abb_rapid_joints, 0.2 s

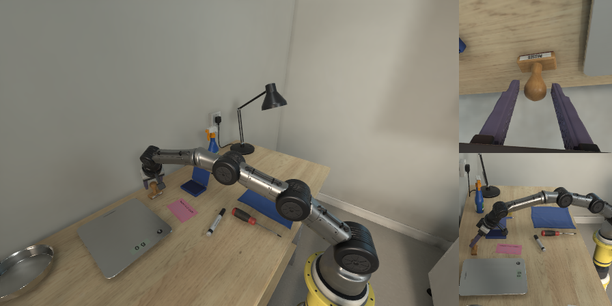R joints -15 58 7 36 -22 53 42, 731 119 62, 52 -17 -84, 31 95 -1, 46. Camera 57 428 556, 55 -70 -45, -79 -62 0
MoveAbsJ [-14.7,58.4,6.7,35.6,-21.9,52.9,41.8], vmax, fine, tool0;
g_MoveTo 45.5;

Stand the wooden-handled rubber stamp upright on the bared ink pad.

MoveAbsJ [-14.7,58.7,6.6,35.3,-21.9,52.8,41.7], vmax, fine, tool0;
